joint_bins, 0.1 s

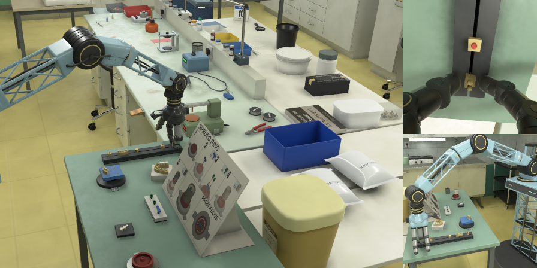R joints 6 64 13 62 -14 56 -68, 927 -2 897, 0 0 -100, 26 97 0, 22, tips 0 -24 176, 30 122 159, 0 22 178, -30 125 157. Torso joints 580. Camera -192 -1585 1974, 55 69 -47, 79 -61 3

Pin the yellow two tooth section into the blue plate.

128 128 128 128 128 128 128 29 128 131 128 128 128 128 128 125 128 128 128 128 128
